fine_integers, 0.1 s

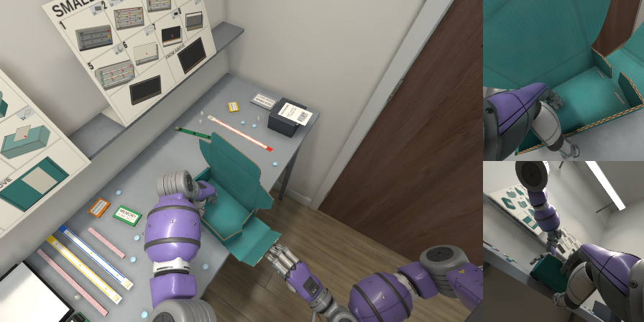R 412 40 877, 83 31 -46, 43 17 89, 42, tips 15 19 124, 21 75 125, 4 77 126, -13 76 122. L 636 172 881, -14 25 -96, -51 81 29, 80, tips 15 1 124, 21 -95 126, 4 -94 126, -12 -95 121. Base. Camera 305 187 1620, 51 -23 -83, -40 -92 0
41248,3983,87694,12897,18764,11327,4231,1462,1886,12391,2084,7514,12510,391,7720,12607,-1301,7615,12200,63560,17177,88086,8353,-29259,-4341,8027,1503,72,12422,2071,-9499,12552,439,-9412,12565,-1230,-9471,12137,0,0,0

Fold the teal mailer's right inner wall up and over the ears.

41423,3976,87604,12928,18797,11298,4266,1471,1872,12393,2082,7527,12510,391,7620,12507,-1305,7608,12203,63143,17407,86307,8091,-29020,-4880,8171,1510,68,12426,2380,-9530,12583,458,-9616,12626,-1226,-9492,12135,-6,-5,0
